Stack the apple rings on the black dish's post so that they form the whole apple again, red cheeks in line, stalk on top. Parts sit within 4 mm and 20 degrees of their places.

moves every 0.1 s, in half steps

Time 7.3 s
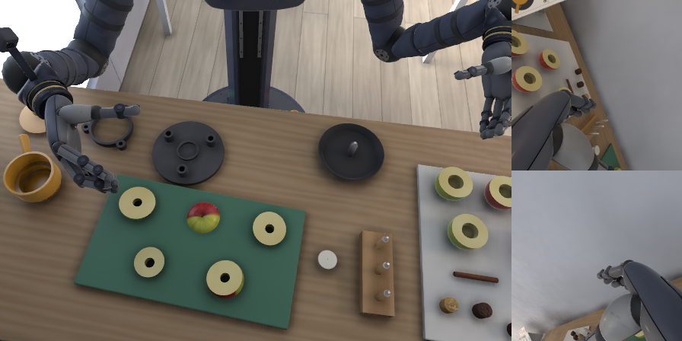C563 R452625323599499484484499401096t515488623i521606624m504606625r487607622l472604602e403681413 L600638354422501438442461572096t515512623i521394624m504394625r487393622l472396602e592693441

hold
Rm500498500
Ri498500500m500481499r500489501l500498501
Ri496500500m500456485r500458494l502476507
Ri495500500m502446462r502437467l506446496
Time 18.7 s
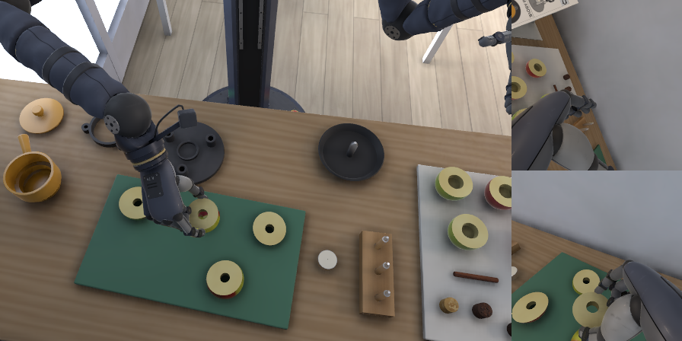C563 R480671313550587497496498400033t515512624i514576625m506544569r490541561l479540555e391621388 L599618354422501438442461572096t515512623i521394624m504394625r487393622l472396602e592673441

R595492556498524500500e544532476
R595494556498522500500e559532470
R595498556498522500500e569538470
R595500556498524500500e583544470
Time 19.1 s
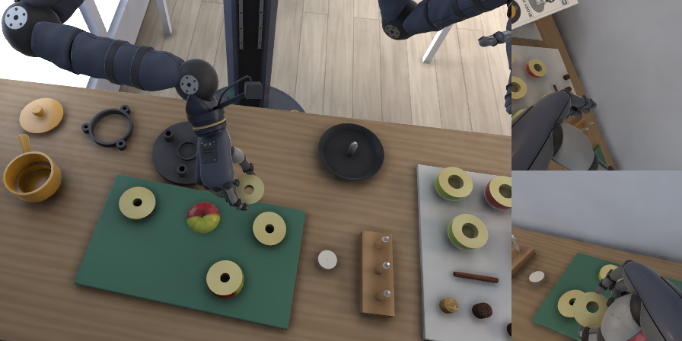C563 R501670326549586487479497402033t515512624i514576625m506544569r490541561l479540555e404629382 L600618354422501438442461572096t515512623i521394624m504394625r487393622l472396602e592673441

R593502556498524500500e595540470
R593500556498522500500e603534473
R593500558500522502500e612532478
R592500560500522502500e621528486
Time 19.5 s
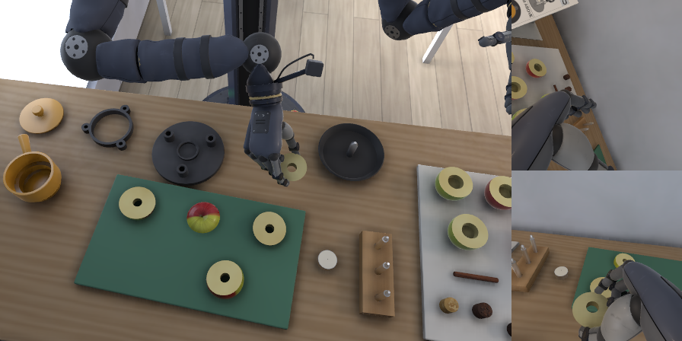C563 R521670338545586477462496408033t515512624i514576625m506544569r490541561l479540555e426638377 L600618354422501438442461572096t515512623i521394624m504394625r487393622l472396602e592673441

R592504560498522502500e626526496
R592508562498522502500e628526509
R592510560500522500500t499505500i501495500r500500499e628522521
R589514556500522500500e625516531
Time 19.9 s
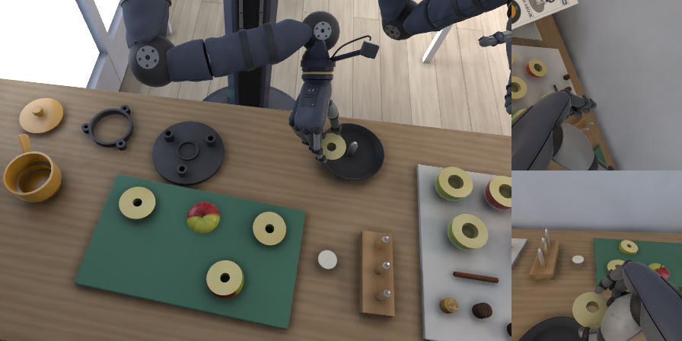C563 R542672351540586469446495416033t514512624i515576626m506544569r490541561l479540555e454643378 L600618354422501438442461572096t515512623i521394624m504394625r487393622l472396602e592673441

R582522550498522502500e614514537
R569528542498518502500e595512540
R546526529500512500500e562508531
R524520516500506500500
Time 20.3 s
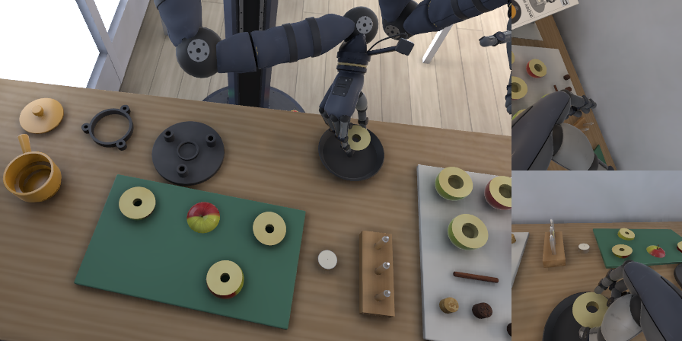C563 R555678359535586464437493423033t514513624i515576626m506544569r490541561l479540555e475646386 L600619354422501438442461572096t515512623i521394624m504394625r487393622l472396602e592673441

R509510505
hold
hold
hold
R499510504
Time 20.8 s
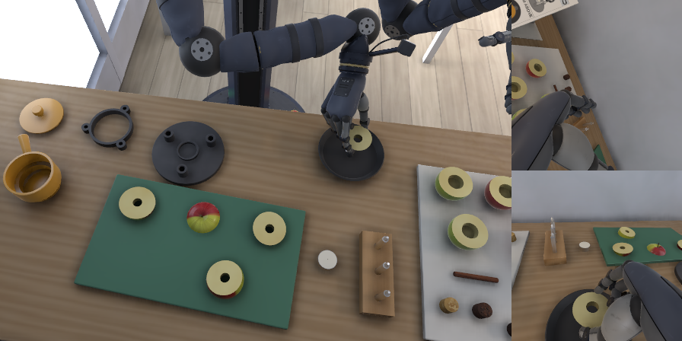C563 R556678359535586463437493423033t514513624i515576626m506544569r490541561l479540555e476646387 L600618354422501438442461572096t515512623i521394624m504394625r487393622l472396602e592673441

R499524506e500498498
R499538504e501492494
R502546502e503492496
R502544500t501505500e504494499
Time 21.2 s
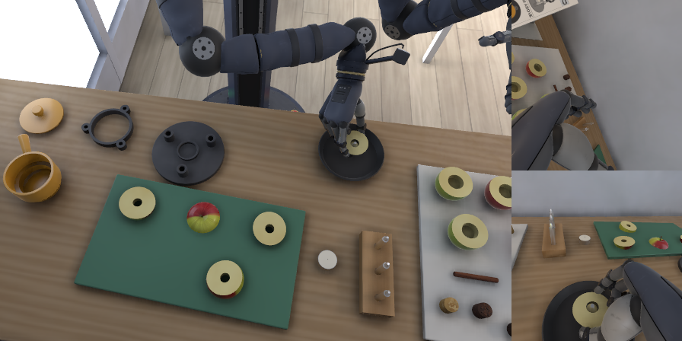C563 R556686360535586463437493423033t514513624i515576626m506544569r490541561l479540555e477645387 L600618354422501438442461572096t515512623i521394624m504394625r487393622l472396602e592673441

R500526500e504496499
hold
R498500500
hold
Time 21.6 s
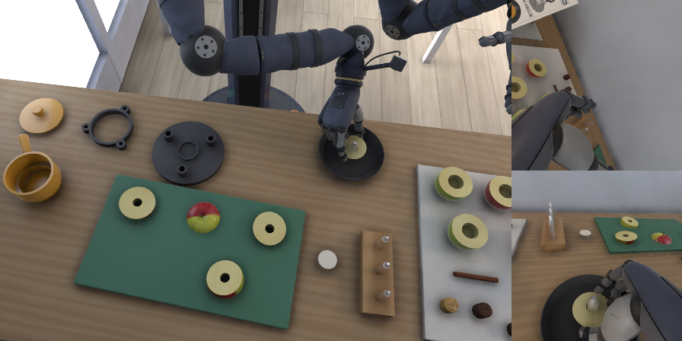C563 R556690360535586463437493423033t514513624i515576626m506544569r490541561l479540555e477645386 L600618354422501438442461572096t515512623i521394624m504394625r487393622l472396602e592673441

R500500500
R500502500
R498508500500492500500e488512502
R496516499500484502500e475522504
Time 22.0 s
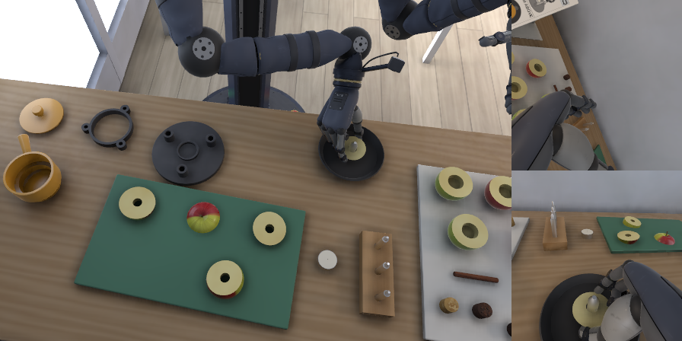C563 R556691360537586465440493420033t514513624i515576626m506544569r490541561l479540555e476646387 L600619354422501438442461572096t515512623i521394624m504394625r487393622l472396602e592673441

R496516499500484500500e477522505
R496512499498490500500e483516506
R500506500
R500506500500500500500
